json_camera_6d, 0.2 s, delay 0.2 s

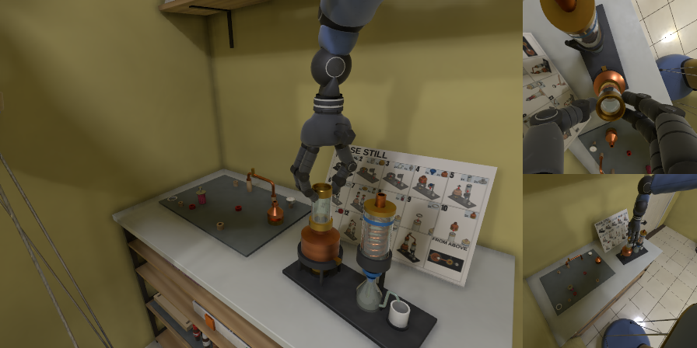R 142 34 633, 3 92 39, -96 13 -25, 37, tips 0 -31 176, 15 28 178, -15 28 178. Base. Camera 535, -5 -92 -38
{"arm": {"position": [0.142, 0.034, 0.633], "rotation": [0.283, 0.371, -0.885, -0.959, 0.134, -0.250], "gripper": 0.037, "thumb": [0.000, -0.031, 0.176], "index": [0.015, 0.028, 0.178], "middle": [-0.015, 0.028, 0.178]}, "base": [0.000, 0.000, 0.000]}

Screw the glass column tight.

{"arm": {"position": [0.142, 0.035, 0.634], "rotation": [0.043, 0.398, -0.916, -0.999, 0.041, -0.030], "gripper": 0.022, "thumb": [0.000, -0.014, 0.170], "index": [0.015, 0.013, 0.174], "middle": [-0.015, 0.013, 0.174]}, "base": [0.000, 0.000, 0.000]}
